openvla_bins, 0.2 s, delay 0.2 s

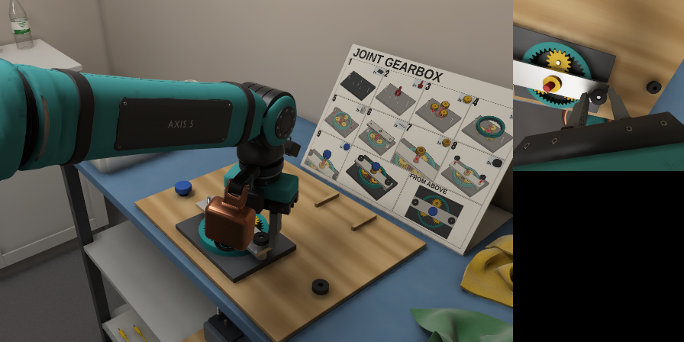R 8 110 834, 0 86 51, 92 20 -34, 35. Camera 591, -1 -86 -51

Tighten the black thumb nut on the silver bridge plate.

127 128 128 127 55 85 82
